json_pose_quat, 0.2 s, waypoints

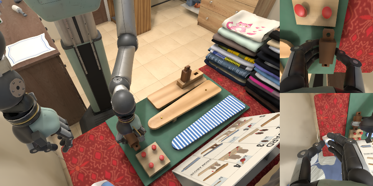R 585 -172 294, 0 1 -100, -16 99 1, 6, tips 0 -13 145, 23 11 146, 0 11 146, -23 11 146. L 545 37 63, 5 -1 -100, 14 -99 2, 34, tips 0 28 145, 23 -24 147, 0 -24 146, -23 -24 147. Camera 868 -22 730, -61 22 -76, 41 91 -6
{"right": {"position": [0.585, -0.172, 0.294], "rotation": [0.001, 0.078, -0.997, -0.003], "gripper": 0.006, "thumb": [0.000, -0.013, 0.145], "index": [0.023, 0.011, 0.146], "middle": [0.000, 0.011, 0.146], "ring": [-0.023, 0.011, 0.146]}, "left": {"position": [0.545, 0.037, 0.063], "rotation": [0.007, 0.997, 0.072, 0.025], "gripper": 0.034, "thumb": [0.000, 0.028, 0.145], "index": [0.023, -0.024, 0.147], "middle": [0.000, -0.024, 0.146], "ring": [-0.023, -0.024, 0.147]}}

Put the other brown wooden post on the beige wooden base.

{"right": {"rotation": [0.001, 0.078, -0.997, -0.002], "index": [0.023, 0.012, 0.147], "middle": [0.000, 0.012, 0.147], "ring": [-0.023, 0.012, 0.147]}, "left": {"position": [0.542, 0.040, 0.076], "rotation": [0.018, 0.995, 0.072, 0.067], "gripper": 0.020, "thumb": [0.000, 0.006, 0.137], "index": [0.023, -0.011, 0.143], "middle": [0.000, -0.012, 0.143], "ring": [-0.023, -0.011, 0.143]}}
